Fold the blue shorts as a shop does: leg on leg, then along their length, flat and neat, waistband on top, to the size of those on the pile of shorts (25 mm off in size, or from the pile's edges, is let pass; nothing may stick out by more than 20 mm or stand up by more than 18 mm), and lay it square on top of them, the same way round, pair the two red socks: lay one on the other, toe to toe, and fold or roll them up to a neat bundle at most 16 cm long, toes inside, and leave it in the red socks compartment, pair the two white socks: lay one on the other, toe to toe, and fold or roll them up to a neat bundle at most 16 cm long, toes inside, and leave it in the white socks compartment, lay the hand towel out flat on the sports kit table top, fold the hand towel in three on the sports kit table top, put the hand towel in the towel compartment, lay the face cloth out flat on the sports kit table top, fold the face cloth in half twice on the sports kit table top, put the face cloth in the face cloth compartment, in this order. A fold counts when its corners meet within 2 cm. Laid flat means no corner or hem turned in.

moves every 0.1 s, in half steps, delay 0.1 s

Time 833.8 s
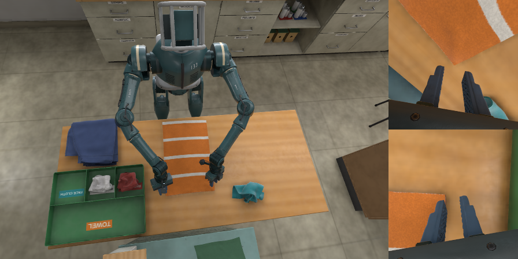C567 R482818283505589456409486461020e434744361 L554814296506591459574524563028e586740379

R505472527509512495500 L501482508507518493500
R506474529509512495500 L499486508507516495500
R508478529508510497500 L501490508507514495500
R507482525506508497500 L501494506504510497500
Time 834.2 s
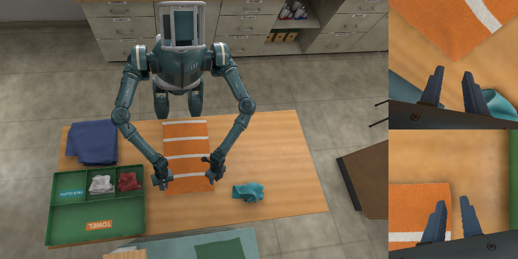C567 R483813289505592461405492469020e430740361 L554810297505592462582518554028e587737380

R506486519504506499500 L501496504504508497500
R503492510
hold
hold
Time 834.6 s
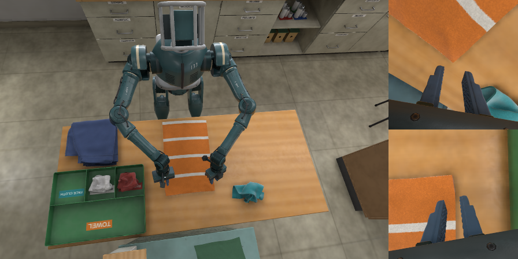C567 R484810292504593463404493472020e429738361 L554810298505593464585515550028e587737380

hold
R500496512502506496510 L498496512500508498505
R499490524505514495500 L499490524502516496500
R498486534505522495500 L502484534505522495500
R495486540507524495500 L501484542507526493500
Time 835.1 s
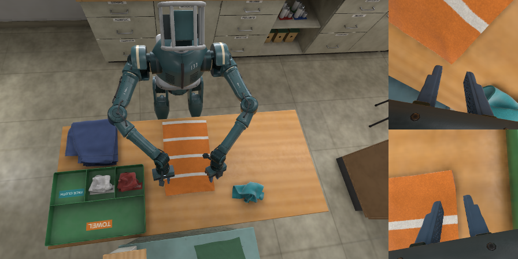C567 R484809296504593465402496478030e427737362 L554808301504594465589512544033e590735381

R494486544507526493500 L500486548509528493500
R494486544507526493500 L500486550507530493500
R498486544509526493500 L500488550507530493500e528474518
R500488544509526493500 L498490550507530493503e521478513
